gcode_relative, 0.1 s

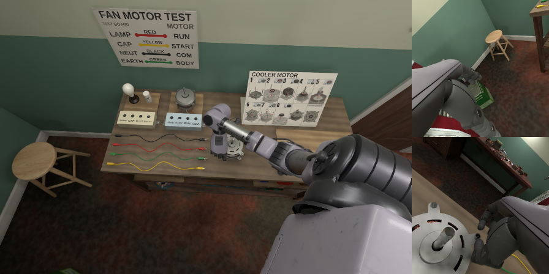R 305 -362 79, 0 0 -100, -55 84 0, 8, tips 16 30 109, 22 62 110, 5 43 74, -11 40 66, -27 38 60. L 265 414 198, 0 0 -100, -99 -14 0, 96, tips 15 12 123, 26 -105 124, 5 -106 125, -16 -106 122, -40 -102 103. Base. Head -57 65. Camera 193 -51 953, 23 -35 -91, -84 -54 0

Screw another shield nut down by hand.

T1 G91 G1 X0.1 Y0.1 Z-0.7 A0.0 B0.0 C0.0 S6.6
T1 M100 (thumb) -0.2 1.1 0.4
T1 M100 (index) -0.2 -2.5 0.0
